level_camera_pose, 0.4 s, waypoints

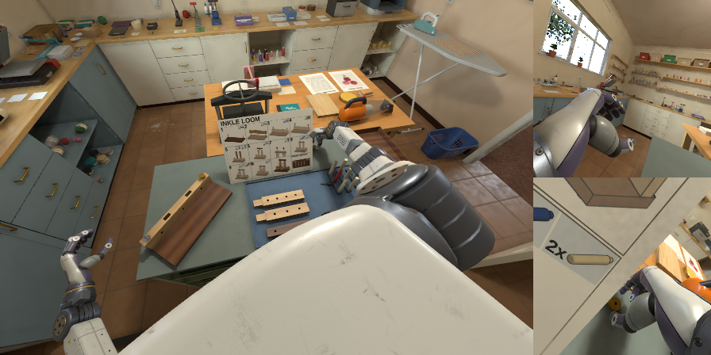R 268 719 712, 0 100 2, -22 -2 98, 22, tips 15 21 124, 15 73 125, 6 43 75, -10 40 66, -21 39 60. L -553 605 174, 12 31 94, 79 55 -28, 46, tips 15 -16 124, 20 -77 125, 4 -77 125, -13 -78 121, -28 -80 109. Base. Camera 1611, 0 83 56, 100 0 0
R567680428500600502478498598022t500500500i500500500m500500500r500500500l500500500 L362651294512531594579555472046t500500500i500500500m500500500r500500500l500500500 B500500500

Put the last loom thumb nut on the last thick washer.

R567684428500600502477498597022r500499501 Ll500500501
